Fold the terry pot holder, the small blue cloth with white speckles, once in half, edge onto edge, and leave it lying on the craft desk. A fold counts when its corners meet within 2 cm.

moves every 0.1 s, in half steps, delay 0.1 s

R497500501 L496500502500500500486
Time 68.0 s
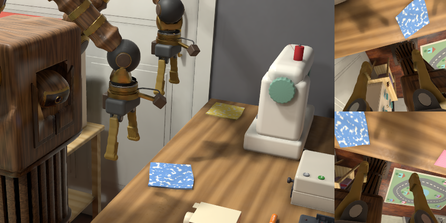C521 R478626506500600500463500407100e416521505 L502612577500600500464500407100e467525639

L501508487500496500500
R497498501 L508522463500492500464
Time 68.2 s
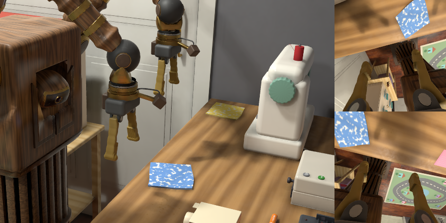C521 R478626506500600500464500407100e417521505 L502613576500600500465500407079e467525639

L514550441500484500500
L517578427500480500472
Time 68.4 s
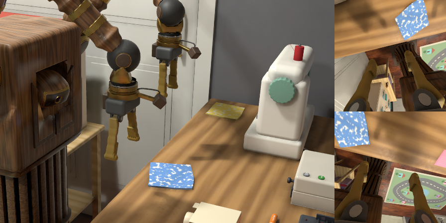C521 R478626506500600500464500407100e417521505 L503615572499600500467500406064e469526634

L519602428498476499500
L517618436498474499480e566568390
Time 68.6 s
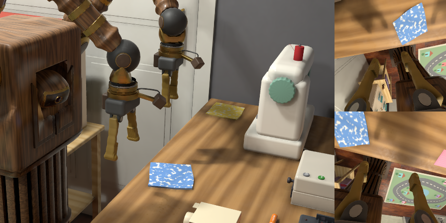C521 R478626505500600500464500407100e416521505 L506625565499600501475501403038e472528625

L512628447499474497500e565576397
L508632458499474497500
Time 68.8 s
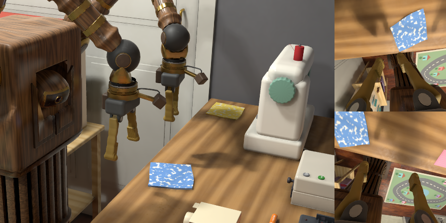C521 R478626505500600500464500407100e416521505 L506633561499600501481501402034e476532617

L505624468499476497500
L503606479498478499500
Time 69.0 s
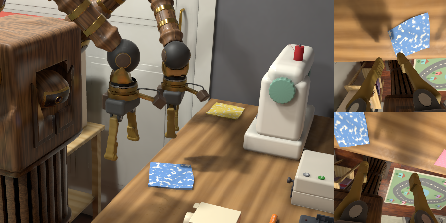C521 R478626505500600500464500407100e416521505 L507644558500600501487501401034e479537610

L501574487498484499500
L499542495
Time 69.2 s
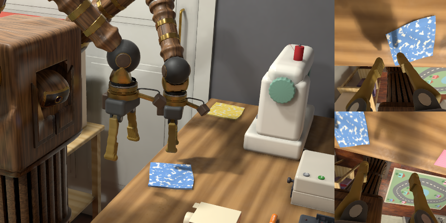C521 R478626505500600500464500407100e416521505 L508651557499600501493501400034e481541605

hold
R496498502
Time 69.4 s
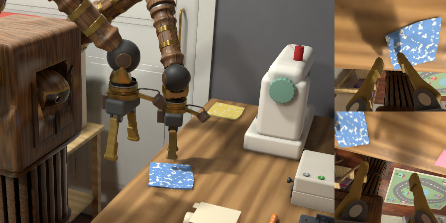C521 R478626505500600500464500407100e416521505 L508653556500600501494501400034e481542604

hold
hold
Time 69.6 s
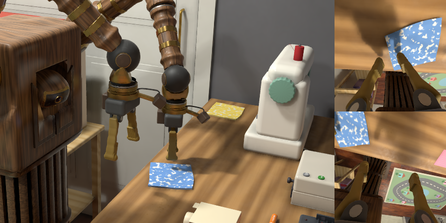C521 R478626506500600500464500407100e417521505 L508653556500600500494500400034e481542604

hold
hold
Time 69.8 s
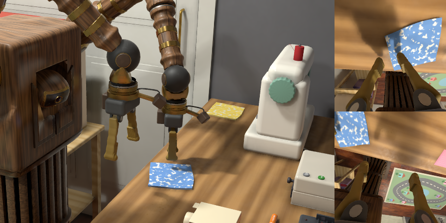C521 R478626506500600500464500407100e416521505 L508653556500600500494500400034e481542604

L496496500
L495496501
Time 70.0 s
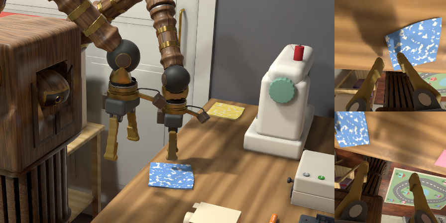C521 R478626506500600500464500407100e416521505 L508653556500600500494500400034e481542604

hold
hold
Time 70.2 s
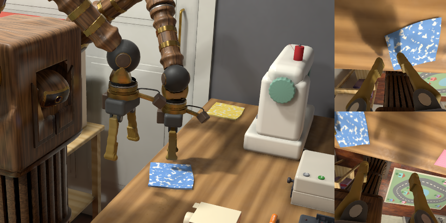C521 R478626506500600500464500407100e416521505 L507653556500600500494500400034e481542604

hold
L496516500
